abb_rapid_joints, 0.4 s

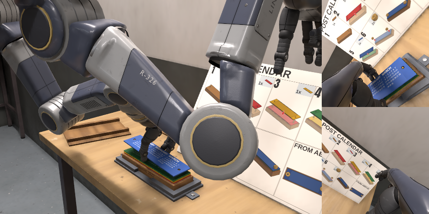R joints 70 67 -27 103 62 -115 2, 411 -427 323, 0 0 -100, 100 0 0, 96, tips 15 -12 123, 24 105 124, 6 106 125, -10 40 66, -22 39 60. L joints -51 34 -29 83 -26 -115 61, 326 -132 61, 0 26 -96, -100 -1 0, 53, tips 15 -9 124, 24 -77 125, 6 -78 125, -10 -41 62, -21 -40 56. Torso joints 655. Base. Camera -132 -714 441, 60 73 -33, 77 -63 -1
T_ROB_R: MoveAbsJ [69.8,67.1,-27.2,102.8,62.5,-115.3,1.8], vmax, fine, tool0;
T_ROB_R: g_MoveTo 96.0;
T_ROB_R: Set_thumb [15.0,-12.3,123.0];
T_ROB_R: Set_index [23.7,105.4,124.3];
T_ROB_R: Set_middle [5.9,106.1,125.3];
T_ROB_R: Set_ring [-10.2,40.4,65.9];
T_ROB_R: Set_little [-21.6,39.0,59.7];
T_ROB_L: MoveAbsJ [-51.3,33.6,-29.2,82.8,-26.4,-114.6,60.6], vmax, fine, tool0;
T_ROB_L: g_MoveTo 52.9;
T_ROB_L: Set_thumb [15.4,-9.4,124.5];
T_ROB_L: Set_index [24.2,-77.0,125.2];
T_ROB_L: Set_middle [6.5,-77.7,124.8];
T_ROB_L: Set_ring [-10.3,-41.0,62.3];
T_ROB_L: Set_little [-21.1,-39.5,56.4];
Set_torso [655.0];
Set_base [0.0,0.0,0.0];

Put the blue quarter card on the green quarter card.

T_ROB_R: Set_thumb [14.9,-11.9,123.1];
T_ROB_R: Set_index [23.8,105.4,124.3];
T_ROB_R: Set_middle [5.4,106.2,125.3];
T_ROB_R: Set_ring [-10.2,40.4,66.2];
T_ROB_R: Set_little [-21.1,39.2,59.5];
T_ROB_L: MoveAbsJ [-51.2,33.5,-29.2,82.4,-26.3,-114.5,60.9], vmax, fine, tool0;
T_ROB_L: g_MoveTo 38.0;
T_ROB_L: Set_thumb [15.8,-13.8,124.5];
T_ROB_L: Set_index [23.9,-74.6,125.0];
T_ROB_L: Set_middle [6.4,-76.3,124.5];
T_ROB_L: Set_ring [-10.5,-41.3,62.2];
T_ROB_L: Set_little [-21.1,-39.5,56.6];
Set_base [-0.1,0.1,0.0];
